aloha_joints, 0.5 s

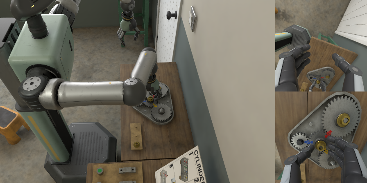R joints 96 10 -106 92 -74 2 162, 513 4 62, 6 1 -100, 98 19 6, 36, tips 0 -28 145, 23 26 147, 0 26 146, -23 25 147. L joints 136 66 -127 129 -84 17 -13, 400 339 192, 0 0 -100, 95 31 0, 60, tips 0 40 145, 23 -38 147, 0 -38 147, -23 -38 147. Torso joints 701. Base. Camera 432 -778 1093, 1 62 -78, 100 -2 -1
[2.376, 1.149, -2.217, 2.256, -1.462, 0.300, -0.234, 0.47, 0.000, 0.040, 0.145, 0.023, -0.038, 0.147, 0.000, -0.038, 0.147, -0.023, -0.038, 0.147, 1.673, 0.168, -1.844, 1.609, -1.291, 0.034, 2.819, 0.29, 0.000, -0.028, 0.145, 0.023, 0.026, 0.147, 0.000, 0.026, 0.146, -0.023, 0.025, 0.147, 0.701, 0.000, 0.000, 0.000]

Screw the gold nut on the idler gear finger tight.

[2.382, 1.149, -2.214, 2.255, -1.468, 0.308, -0.235, 0.47, 0.000, 0.040, 0.145, 0.023, -0.038, 0.146, 0.000, -0.037, 0.147, -0.023, -0.038, 0.147, 1.754, 0.173, -1.947, 1.634, -1.165, 0.129, 2.114, 0.29, 0.000, -0.028, 0.145, 0.023, 0.025, 0.146, 0.000, 0.026, 0.146, -0.023, 0.025, 0.146, 0.697, 0.000, 0.000, 0.000]
